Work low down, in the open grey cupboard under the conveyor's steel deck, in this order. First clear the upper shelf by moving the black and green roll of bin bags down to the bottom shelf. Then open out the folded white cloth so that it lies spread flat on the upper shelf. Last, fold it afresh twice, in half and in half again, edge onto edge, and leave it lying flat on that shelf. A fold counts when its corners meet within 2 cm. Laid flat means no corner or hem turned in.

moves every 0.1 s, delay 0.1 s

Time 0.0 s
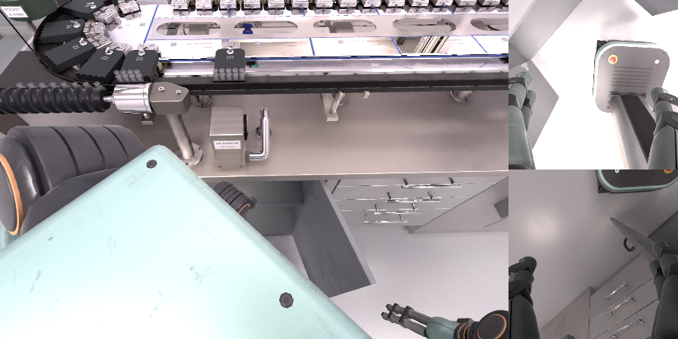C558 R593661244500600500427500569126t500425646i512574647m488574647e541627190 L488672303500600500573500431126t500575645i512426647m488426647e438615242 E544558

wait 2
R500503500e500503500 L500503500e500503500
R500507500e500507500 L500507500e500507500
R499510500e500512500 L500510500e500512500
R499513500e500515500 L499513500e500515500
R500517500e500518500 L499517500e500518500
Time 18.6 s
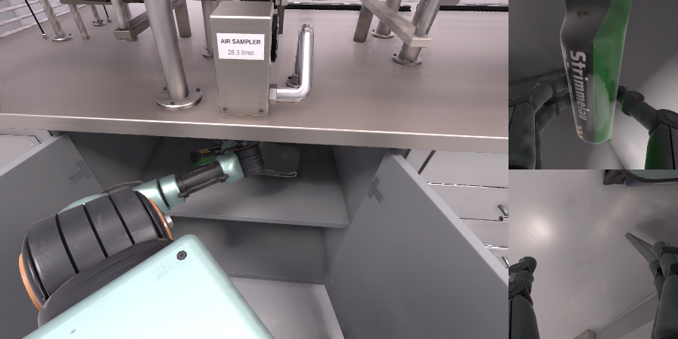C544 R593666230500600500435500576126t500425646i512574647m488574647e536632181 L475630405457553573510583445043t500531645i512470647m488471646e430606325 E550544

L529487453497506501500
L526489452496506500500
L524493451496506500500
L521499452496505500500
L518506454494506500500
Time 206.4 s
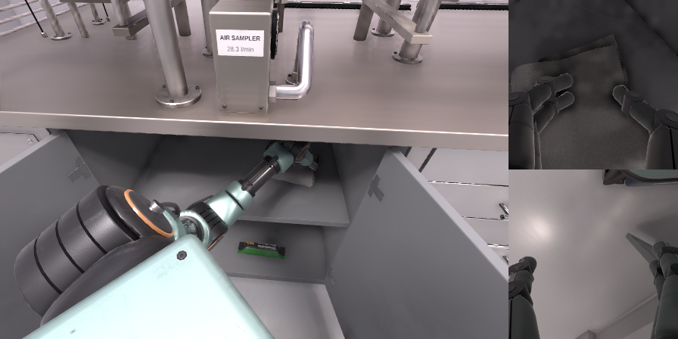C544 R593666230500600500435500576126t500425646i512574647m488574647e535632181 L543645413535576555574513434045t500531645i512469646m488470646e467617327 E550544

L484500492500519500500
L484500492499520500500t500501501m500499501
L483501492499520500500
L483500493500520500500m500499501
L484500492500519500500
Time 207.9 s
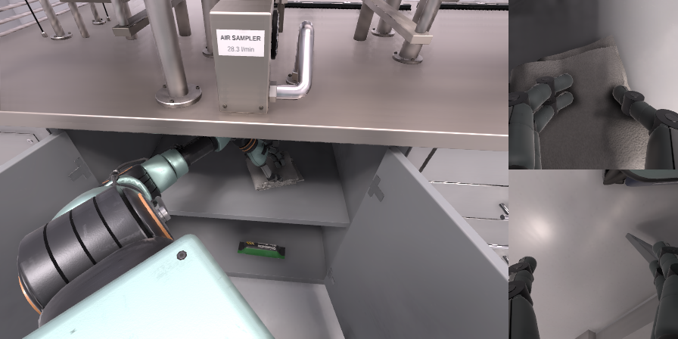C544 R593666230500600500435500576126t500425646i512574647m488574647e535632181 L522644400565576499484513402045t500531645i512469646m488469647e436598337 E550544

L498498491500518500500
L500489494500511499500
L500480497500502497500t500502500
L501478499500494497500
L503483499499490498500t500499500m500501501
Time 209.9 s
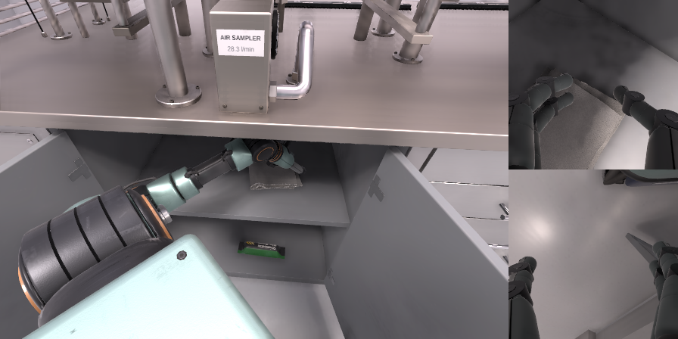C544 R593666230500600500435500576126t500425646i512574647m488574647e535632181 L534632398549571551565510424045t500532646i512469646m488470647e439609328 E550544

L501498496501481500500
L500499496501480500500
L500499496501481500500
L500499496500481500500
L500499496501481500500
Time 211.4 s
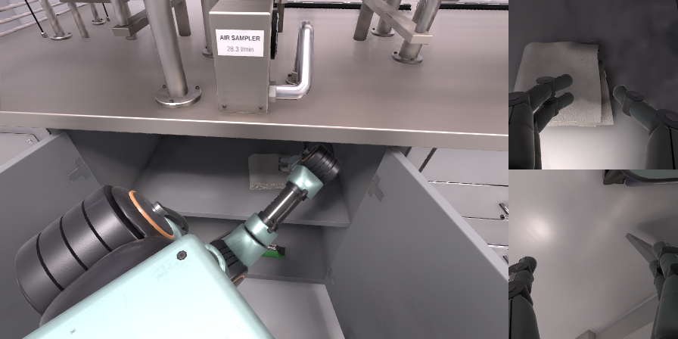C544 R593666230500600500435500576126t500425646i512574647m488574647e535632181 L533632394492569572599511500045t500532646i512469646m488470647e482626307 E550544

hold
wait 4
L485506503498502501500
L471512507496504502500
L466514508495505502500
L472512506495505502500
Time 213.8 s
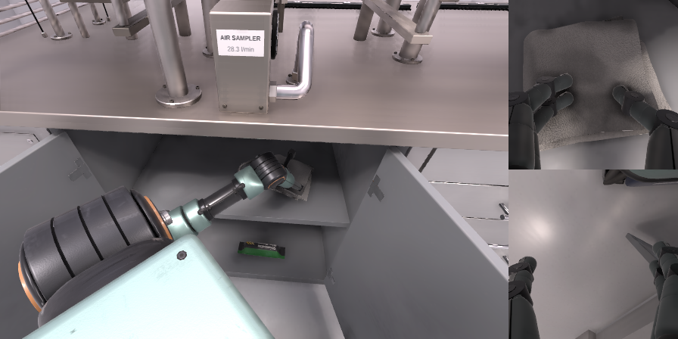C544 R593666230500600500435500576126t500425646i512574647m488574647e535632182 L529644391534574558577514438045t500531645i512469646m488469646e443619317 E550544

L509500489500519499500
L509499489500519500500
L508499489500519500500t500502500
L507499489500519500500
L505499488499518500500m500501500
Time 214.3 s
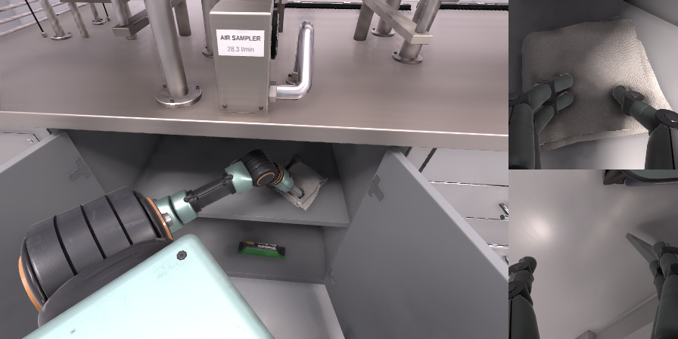C544 R593666230500600500435500576126t500425646i512574647m488574647e535632182 L534644385552574544551514415045t500531646i512469646m488469647e436613321 E550544

L502499488499518500500
L499499488500518499500
L498500488500519499500
L498500488500519500500
L498499487500519500500
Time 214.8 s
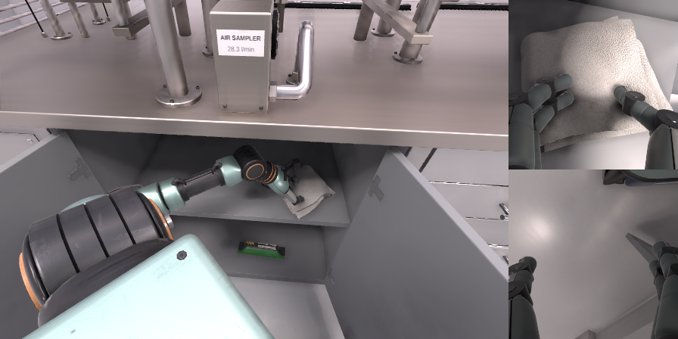C544 R593666230500600500435500576126t500425646i512574647m488574647e536632182 L535644379563574524521513403046t500532645i512469646m488469647e429606325 E550544

L498499486500519500500
L498499486500519500500
L499498486500518500500
L499492488500512500500
L500487490500504500500
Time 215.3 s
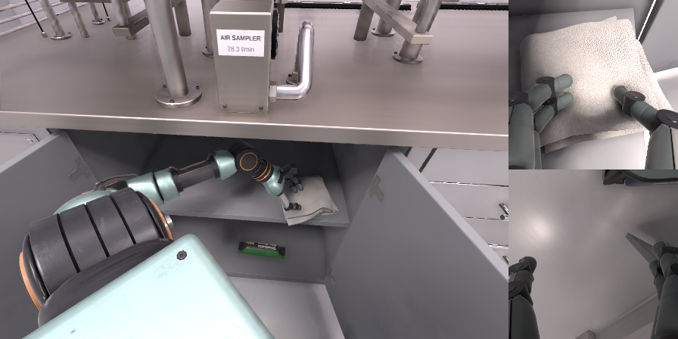C544 R593666230500600500435500576126t500425646i512574647m488574647e535632181 L534643371568574502488514402046t500532645i512469646m488470647e426600329 E550544

L500489485503498499500t500501501
L501496478506495497500t500499500
L502501471507494495500
L502502469508494495500
L502503474510495496500
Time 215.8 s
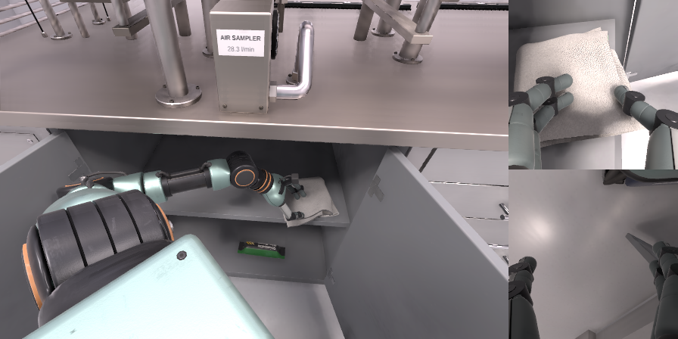C544 R593666230500600500435500576126t500425646i512574647m488574647e535632181 L534642361570570512495522402046t500532646i512469646m488470647e420596327 E550544

L502504481513497497500
L501505488516498498500
L500506493517499500500
L499507495517500501500
L500507497517500500500
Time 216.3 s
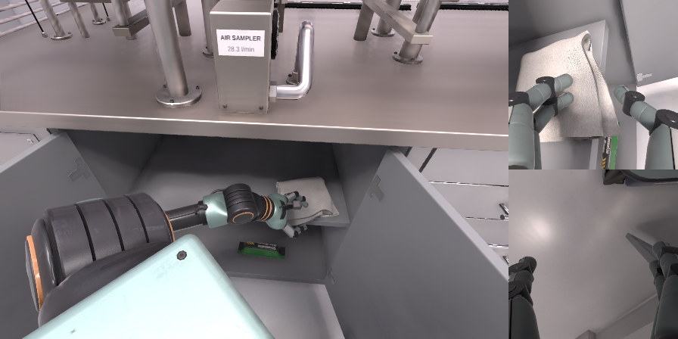C544 R593666230500600500435500576126t500425646i512574647m488574647e536632182 L535644354572562533501546411045t500532646i512469646m488470647e418607311 E550544

L500506496518500500500
L500506496517500500500
L499504497511500500500
hold
hold
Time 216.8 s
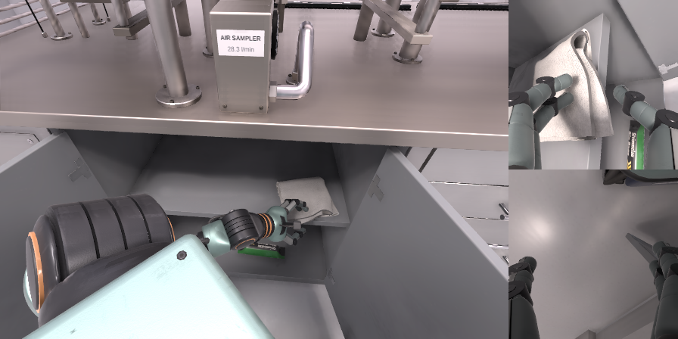C544 R593666231500600500435500576126t500425646i512574647m488574647e536632182 L535647353572552547500567426045t500532646i512469646m488470647e421617292 E550544

hold
L500498503498496500500t500495500i500505500m500505500
L500498507497493500500
L500496508495494500500t500495500m500505500
L500495507493497500500t500495500i500504500m500505500
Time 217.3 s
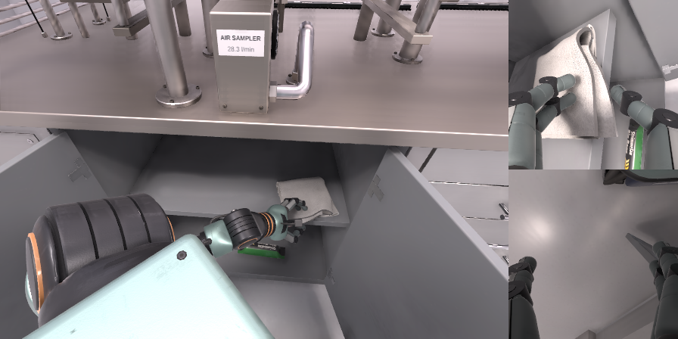C544 R593666230500600500435500576126t500425646i512574647m488574647e535632182 L535647356568554549506564423036t500527645i512474646m488474647e423618293 E550544

L499493505491500499500t500495500i500504500m500505500
L499493504490500499500t500495500i500504500m500505500
L500493504490500499500t500495500i500504500m500505500
L500494504490500499500t500495500i500504500m500505500
L499495505493500500500t500495500i500504500m500505500
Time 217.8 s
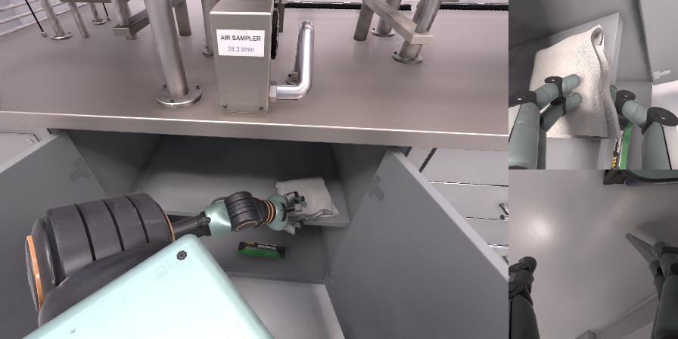C544 R593666230500600500435500576126t500425646i512574647m488574647e536632182 L535644358569560541507551414024t500521645i512478646m488480647e421613304 E550544

L499497505497500500500t500495500i500504500m500505500
L500499504t500495500i500504500m500505500
L500500504502500500500t500495500i500504500m500505500
L500500505503500500500t500495500i500504500m500506500
L499500505503500500500t500495500i500504500m500506500
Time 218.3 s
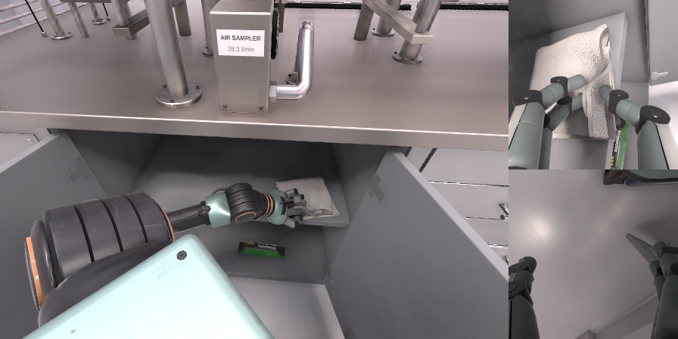C544 R593666230500600500435500576126t500425646i512574647m488574647e536632182 L535644360569561539507548412011t500514646i512484646m488487647e420609311 E550544

Lt500495500i500504500m500506500
L499499501t500495500i500504500m500506500
L500499500t500495500i500504500m500507499
L500498500t500494499i500505500m500508499
L501494504496500499500t500498499i500505500m500504498
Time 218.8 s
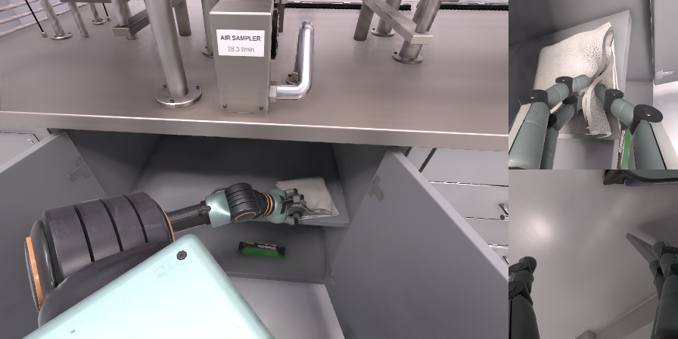C544 R593666230500600500435500576126t500425646i512574647m488574647e536632182 L534644362569560540507549413003t500510647i512488647m488492648e420609311 E550544

L502488508493501499500i500506500
L503484511491501498500i500507499
L502485509491500498500i500507499
L501490506494500499500i500508499m500503499
hold
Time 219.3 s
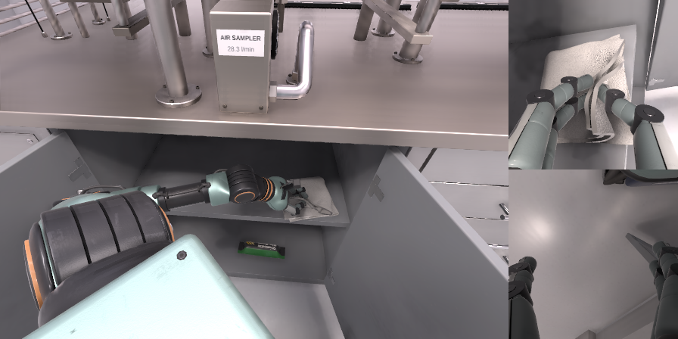C544 R593666230500600500435500576126t500425646i512574647m488574647e535632182 L535638366571564531507537407002t500512647i512493648m488493648e418598323 E550544

Lt500488495i500509496m500509497
Lt500479490i500515492m500516493
Lt500472484i500520488m500520489
Lt500473485i500520489
Lm500519490
L500496503497501499500
L501489513490502497500
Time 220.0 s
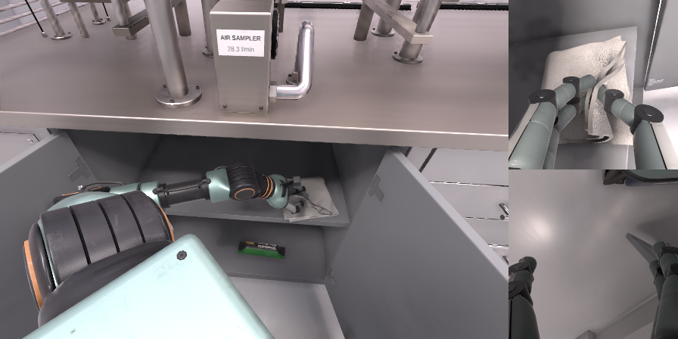C544 R593666230500600500435500576126t500425646i512574647m488574647e536632181 L535638366571564531507537407000t500510646i512495647m488495647e418598324 E550544

L501483523485503496500
L501482528483503496500
L501482530483503495500
L501484531484502495500
L501485534486501495500
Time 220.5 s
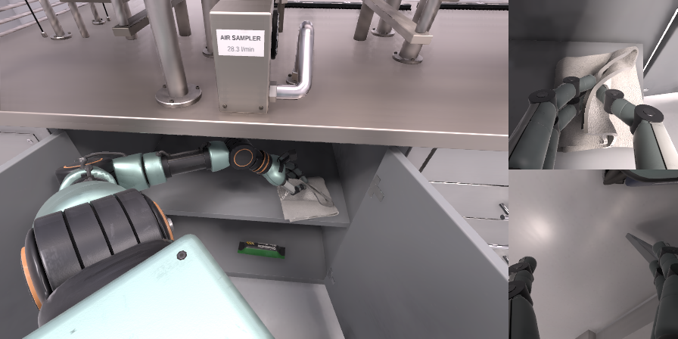C544 R593666230500600500435500576126t500425646i512574647m488574647e535632181 L536632377576564512504513401000t500510646i512495647m488495647e421588334 E550544

L501489535488501496500
L500492536491501497500
L499495537494500498500
L499499538497500499500
L499503538499500501500
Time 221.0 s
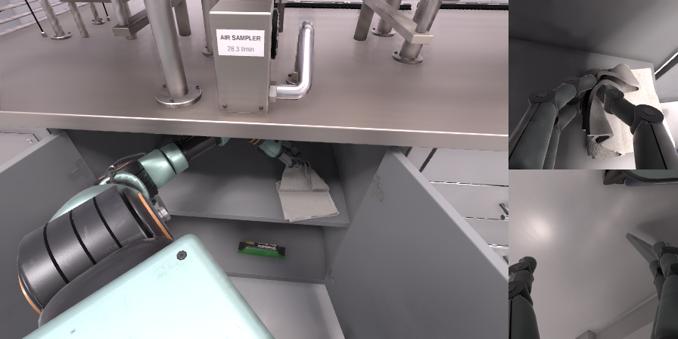C544 R593666230500600500435500576126t500425646i512574647m488574647e535632181 L536626398580560497502493400000t500510646i512495647m488495647e440597339 E550544

L499507535500499502500
L499511534503498504500
L499515531505497506500
L499516527506497506500
L498517525506498506500
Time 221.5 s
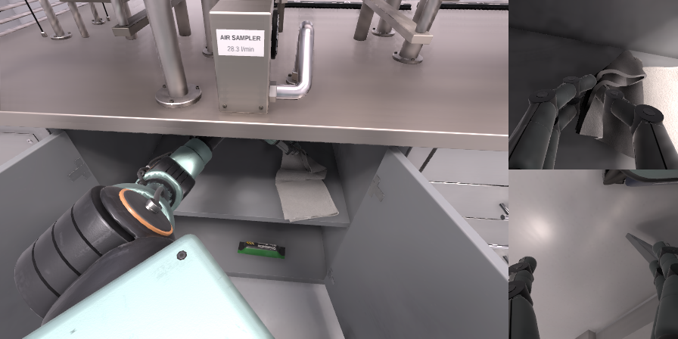C544 R593666230500600500435500576126t500425646i512574647m488574647e535632181 L535632414577564500504495400000t500510646i512495647m488495647e454598343 E550544

L499517521506498505500
L499517519505498503500
L499517516505498503500
L500514513504498503500
L500508507503499502500
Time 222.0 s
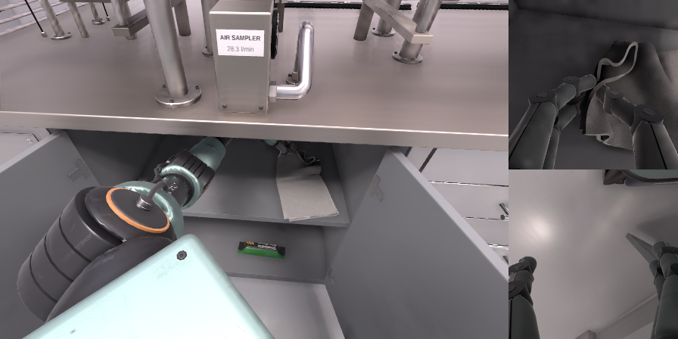C544 R593666230500600500435500576126t500425646i512574647m488574647e535632181 L534641425572568508507504400000t500510646i512495647m488495647e465596346 E550544

hold
hold
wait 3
L500498499
hold
hold
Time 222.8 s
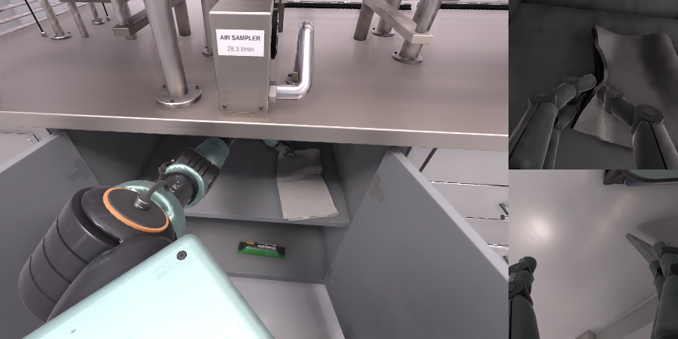C544 R593666230500600500435500576126t500425646i512574647m488574647e535632181 L534644427571570510507507401000t500510646i512495647m488495647e467595347 E550544

L495498501500498500500
L490498503500495500500
L487498504500494500500
L487498504500495500500
L487498504500495500500
L488498503500495500500
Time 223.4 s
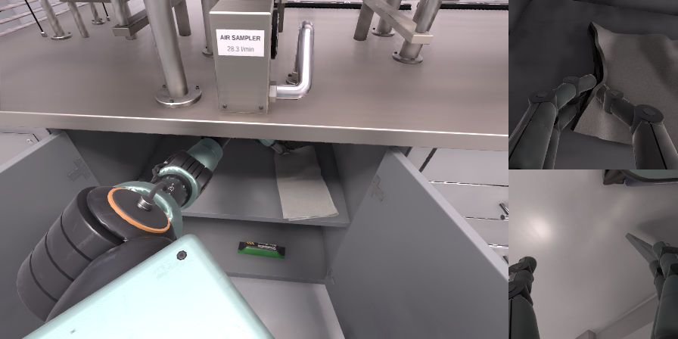C544 R593666230500600500435500576126t500425646i512574647m488574647e535632181 L530644429570570515514507401000t500510646i512495647m488495647e462596346 E550544

L492498502500496500500
hold
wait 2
L500498499
Lt500482490i500511493m500511493
Lt500502497i500493499m500493499
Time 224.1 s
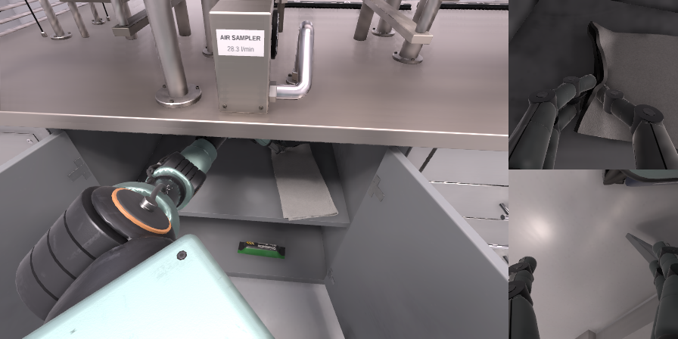C544 R593666230500600500435500576126t500425646i512574647m488574647e535632181 L527643430569570518520506402000t500510646i512495647m488495647e459597345 E550544

Lt500519500i500479500m500479500
Lt500523500i500480500m500479500
Lt500521500i500479500m500478500
Lt500509500i500489500m500489500
hold
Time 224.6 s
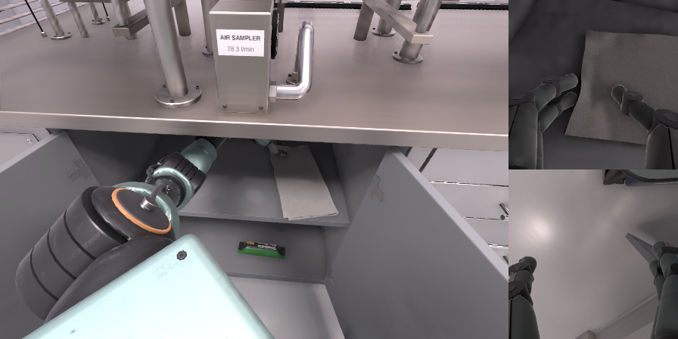C544 R593666230500600500435500576126t500425646i512574647m488574647e535632181 L527643430569570518520506402045t500532645i512471647m488470646e459597345 E550544

Li500499500
Lt500499500
hold
L500498501500498500500
L500498503500495500500
L500498505500494500500
L500498505501494500500
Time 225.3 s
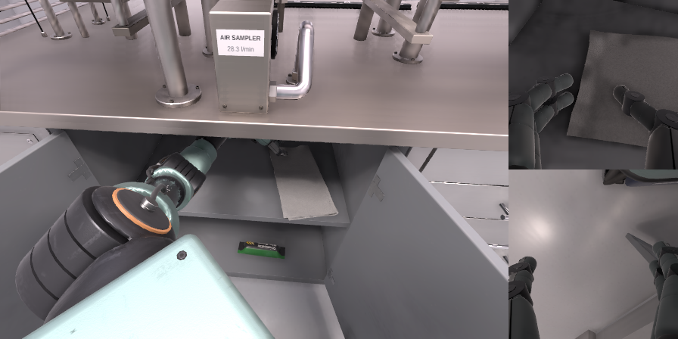C544 R593666230500600500435500576126t500425646i512574647m488574647e535632181 L526643431568570521524506403045t500532645i512470647m488470646e459597345 E550544

L501499505501494500500
L500499504500493500500
L500493503
L499485501
L495475501499501499500
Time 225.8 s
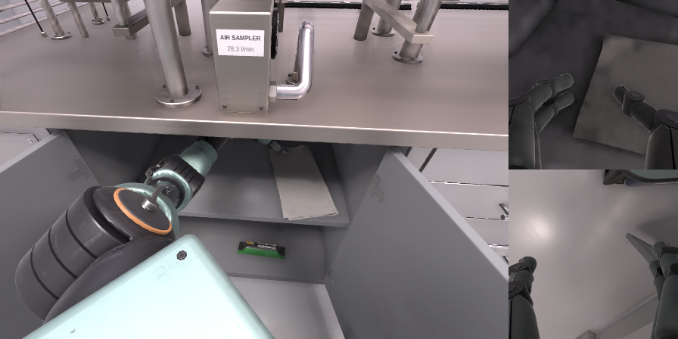C544 R593666230500600500435500576126t500425646i512574647m488574647e535632181 L527642434566570527533506406045t500532645i512470647m488470646e458598344 E550544

L489470501497503499500
L490476501497503499500
hold
L500497499
hold
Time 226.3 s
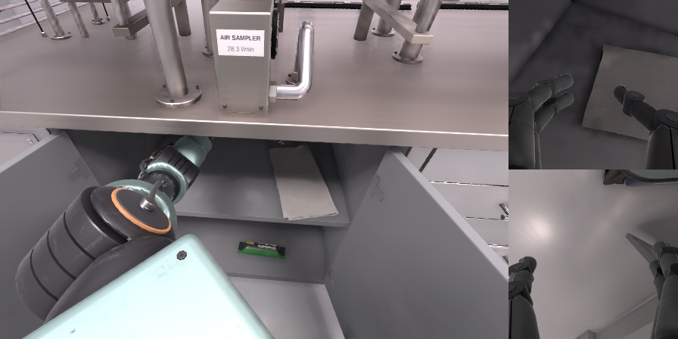C544 R593666230500600500435500576126t500425646i512574647m488574647e535632181 L523633434568570523530503405045t500532645i512470647m488470646e455594347 E550544

L500498499
hold
L502499492
L508500472500502500500
L513501454500504500500
L515502446499504500500
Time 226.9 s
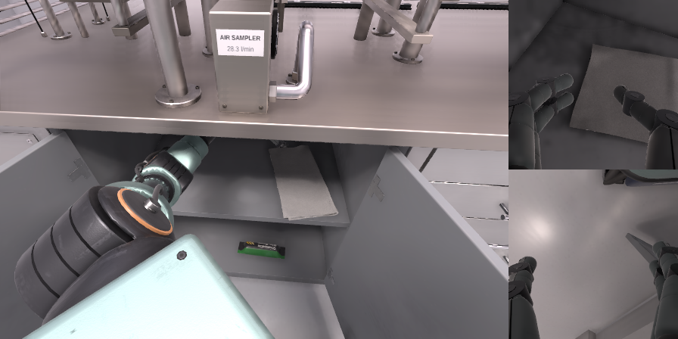C544 R593666230500600500435500576126t500425646i512574647m488574647e535632181 L526633427568570522528503404045t500532645i512470647m488470646e452596345 E550544

L516502446499504499500
L516502446499504499500
L516502446499505499500
L515502446499505499500
L515502446499505500500
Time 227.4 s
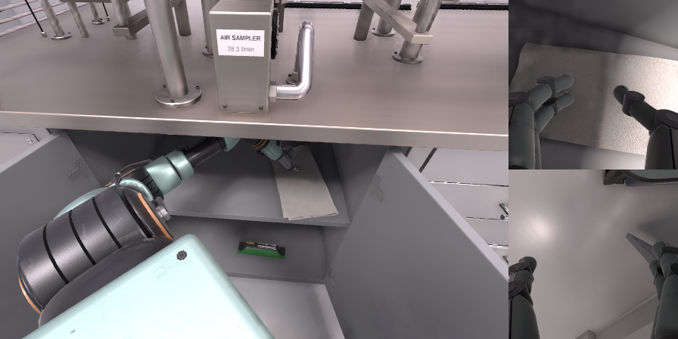C544 R593666230500600500435500576126t500425646i512574647m488574647e535632181 L535635396570570516520502402045t500532645i512470647m488470646e434600335 E550544

L516502446499504500500
L516502448499504500500
L515504450498505499500
L512507458
L507515474499502500500
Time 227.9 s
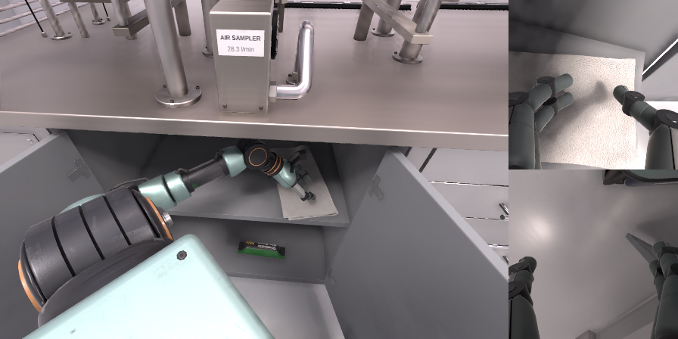C544 R593666230500600500435500576126t500425646i512574647m488574647e535632181 L542637373571569510514500401045t500532645i512470647m488470646e432605329 E550544

L503519488
L501516497500501500500
L500510497
L500504493
L501500489
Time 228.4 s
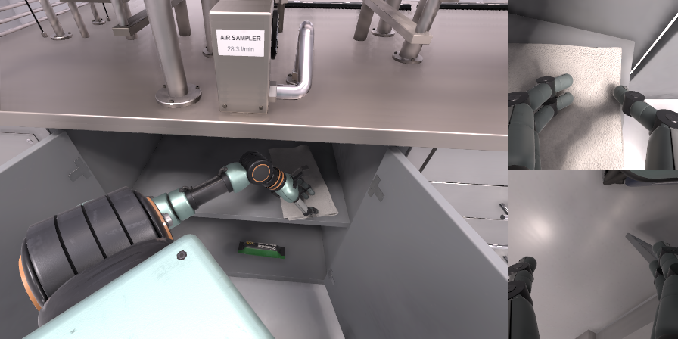C544 R593666230500600500435500576126t500425646i512574647m488574647e535632181 L544645367571569509513500401045t500532645i512470647m488469646e434612321 E550544

L501499487
L501499486
L501498487m500501500
L501498489
hold
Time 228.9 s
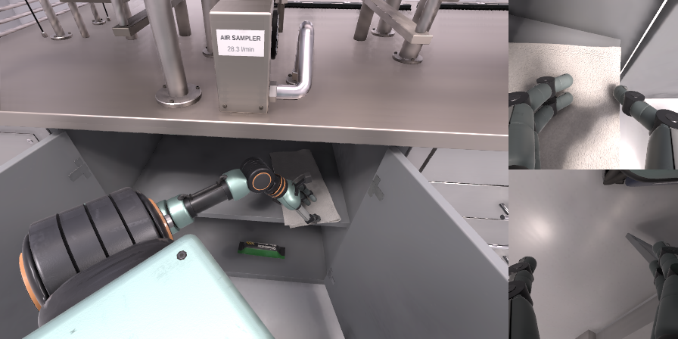C544 R593666230500600500435500576126t500425646i512574647m488574647e535632181 L544645361571570509513500401045t500532645i512470647m488469646e433613319 E550544

L500499498
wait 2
L500499499
hold
L500499495
L501499491
L501499492
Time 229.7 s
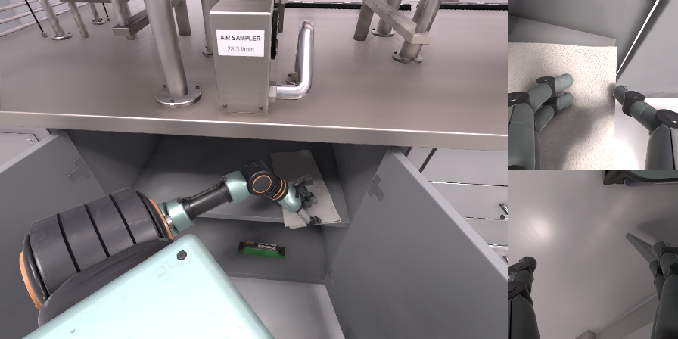C544 R593666230500600500435500576126t500425646i512574647m488574647e535632181 L544645358571570509513500401045t500532645i512470647m488469646e433614317 E550544

hold
L499495498
L499490498
L496490494506500501500
L494495489514500501500
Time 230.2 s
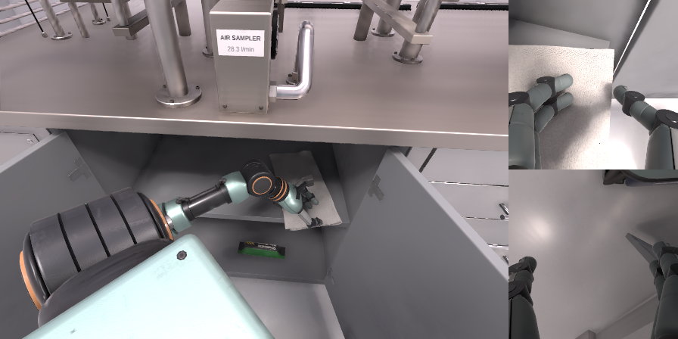C544 R593666230500600500435500576126t500425646i512574647m488574647e535632181 L544642357571570509513500401045t500532645i512470647m488470646e432614317 E550544

L493500486519500501500
L494501487520500501500
L495503489520500501500
L498505492520501501500
L500506494520501502500
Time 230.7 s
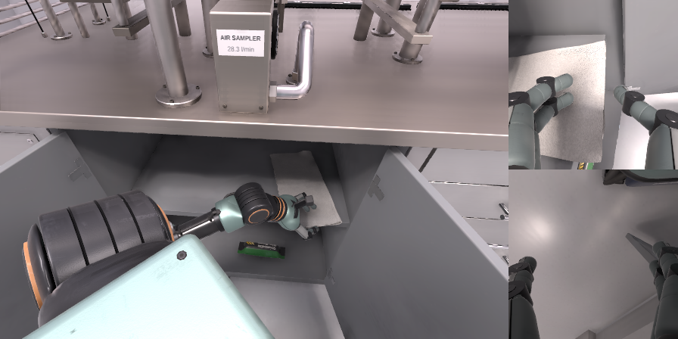C544 R593666230500600500435500576126t500425646i512574647m488574647e535632182 L541643352570564532512533406045t500532645i512470647m488470646e429618304 E550544

L500506495520500502500
L500507495520500502500
L500507496519500501500
L501509500516500501500
L501511505512500502500
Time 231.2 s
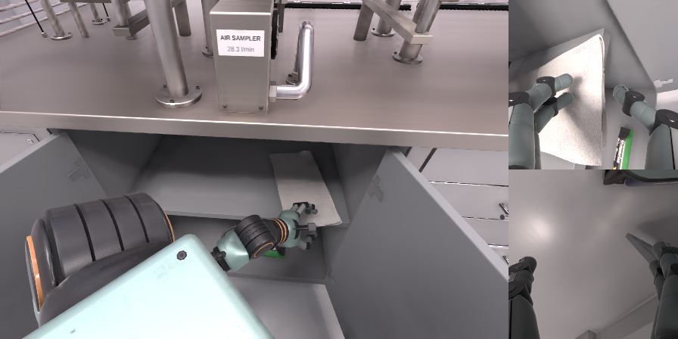C544 R593666231500600500435500576126t500425646i512574647m488574647e535632182 L541647350568552552510563423045t500532645i512470647m488470646e435626279 E550544

L501509505508500501500
L500503502
hold
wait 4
L500500501
hold
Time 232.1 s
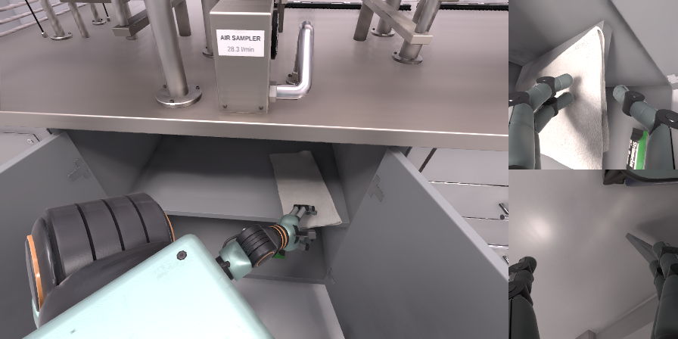C544 R593666230500600500435500576126t500425646i512574647m488574647e535632182 L542649352568548556509570430045t500532645i512470647m488470646e438627273 E550544

hold
hold
L500498504t500495500i500505500m500505500
L500497508
L501496509t500495500i500505500m500505500
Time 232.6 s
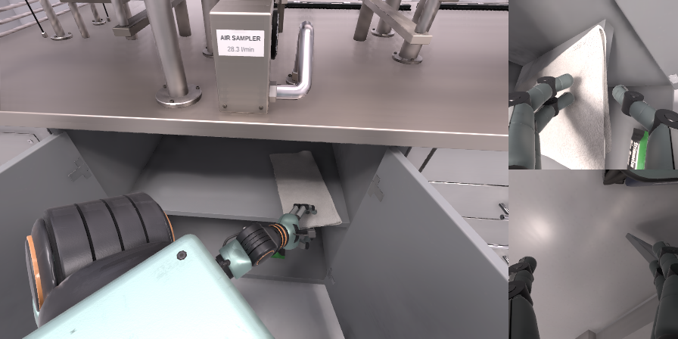C544 R593666231500600500435500576126t500425646i512574647m488574647e535632182 L542649353568548556509570430041t500529645i512471647m488472646e438627275 E550544

L501495507t500495500i500505500m500505500
L501495503t500495500i500505500m500505500
L500494501t500495500i500505500m500505500
L500494500t500495500i500505500m500505500
L500494500t500495500i500505500m500505500
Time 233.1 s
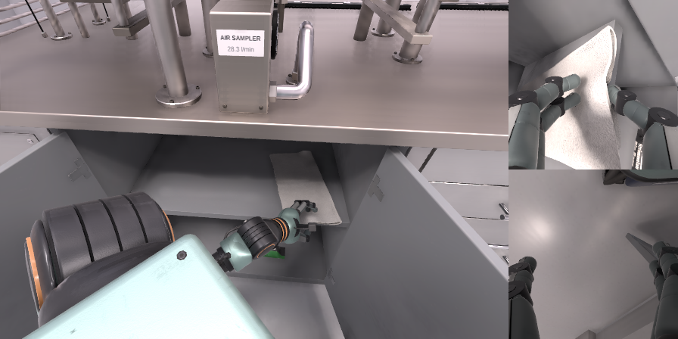C544 R593666230500600500435500576126t500425646i512574647m488574647e535632182 L542647356568548556509570429026t500522645i512479647m488479646e437627279 E550544

L501495500t500495500i500505500m500505500
L501495501t500495500i500505500m500505500
L501496501t500495500i500505500m500505500
L500497501t500495500i500505500m500505500
L500498501t500495500i500505500m500505500
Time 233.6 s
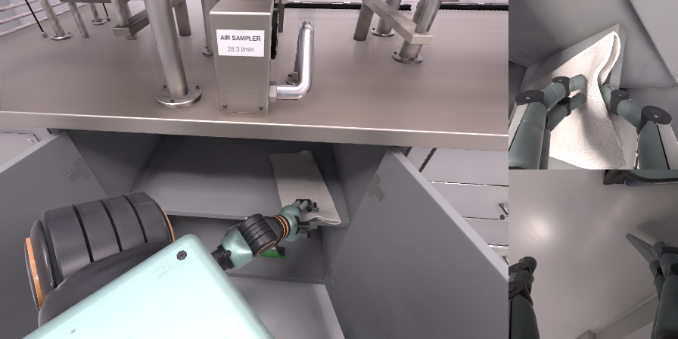C544 R593666230500600500435500576126t500425646i512574647m488574647e535632182 L543645356568548556509570429012t500515645i512486647m488486647e437627280 E550544

Lt500495500i500505500m500505500
Lt500495500i500505500m500505500
L500499500t500494500i500506500m500506500
Lt500493499i500506499m500506499
L500498500499500500500t500498499i500507499m500507499
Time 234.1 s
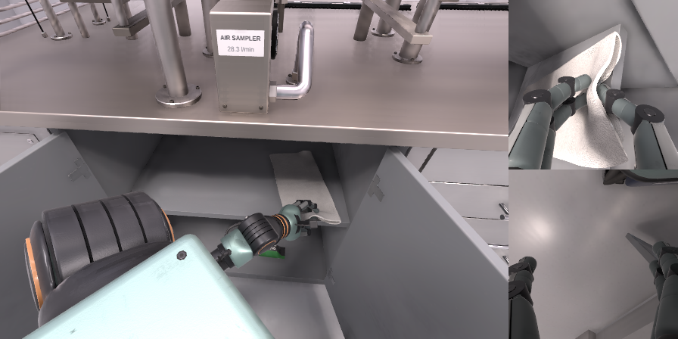C544 R593666230500600500435500576126t500425646i512574647m488574647e535632182 L543645357568548556509570430004t500511647i512490648m488490648e437627281 E550544

L500495503496500500500i500508499m500508499
L499491506493500499500m500503498
L498488509490500498500t500494498i500504498m500504498
L498488510488501497500t500484494i500509495m500510495
L499488512487502497500t500476488i500516491m500517492
